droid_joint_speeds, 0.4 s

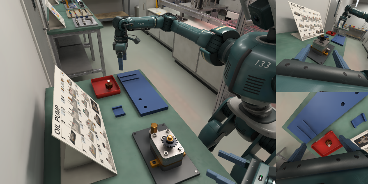R joints 117 69 -109 85 -82 97 41, 460 -460 169, 0 -1 -100, 46 89 -1, 110. L joints 61 92 -86 123 8 31 -120, 395 219 138, 45 -88 -13, -89 -46 -1, 75. Torso joints 369. Base. Camera 725 446 631, -29 -76 -57, -93 37 -2

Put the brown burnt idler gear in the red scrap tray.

done
